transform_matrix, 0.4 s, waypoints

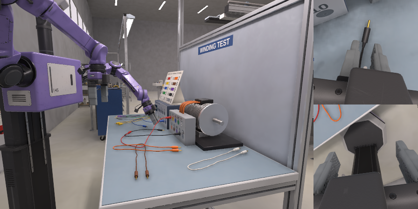R 350 -78 259, 0 0 -100, 0 -100 0, 94. L 532 361 60, 46 -7 -88, -15 -99 0, 22. Base. Camera 708 -796 351, -14 98 -14, 99 14 -1
right matrix: 1.000 0.001 0.002 0.350 0.001 -1.000 0.000 -0.078 0.002 0.000 -1.000 0.259; gripper: 0.094
left matrix: 0.873 -0.152 0.464 0.532 -0.132 -0.988 -0.074 0.361 0.470 0.003 -0.883 0.060; gripper: 0.022
base: 0.000 0.000 0.000

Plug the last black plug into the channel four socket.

right matrix: 1.000 0.001 0.000 0.350 0.001 -1.000 0.001 -0.077 0.000 -0.001 -1.000 0.259
left matrix: 0.852 -0.203 0.483 0.557 -0.174 -0.979 -0.103 0.358 0.493 0.004 -0.870 0.019
